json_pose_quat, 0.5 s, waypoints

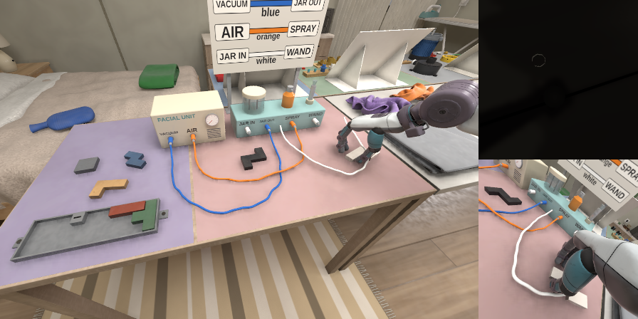R 600 -511 823, 2 1 -100, 97 26 2, 39, tips 21 28 153, 30 87 155, 6 88 154. L 760 560 932, 0 -2 -100, -8 100 -2, 66, tips 21 -15 153, 30 -101 155, 5 -102 155. Camera 257 -24 1233, 70 -21 -69, -29 -96 0
{"right": {"position": [0.600, -0.511, 0.823], "rotation": [0.007, 0.609, 0.793, 0.009], "gripper": 0.039, "thumb": [0.021, 0.028, 0.153], "index": [0.030, 0.087, 0.155], "middle": [0.006, 0.088, 0.154]}, "left": {"position": [0.760, 0.560, 0.932], "rotation": [0.001, 0.043, -0.999, 0.012], "gripper": 0.066, "thumb": [0.021, -0.015, 0.153], "index": [0.030, -0.101, 0.155], "middle": [0.005, -0.102, 0.155]}}

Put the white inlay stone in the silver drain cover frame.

{"right": {"position": [0.599, -0.512, 0.822], "gripper": 0.028, "thumb": [0.021, 0.035, 0.153], "index": [0.030, 0.080, 0.155], "middle": [0.006, 0.081, 0.154]}}
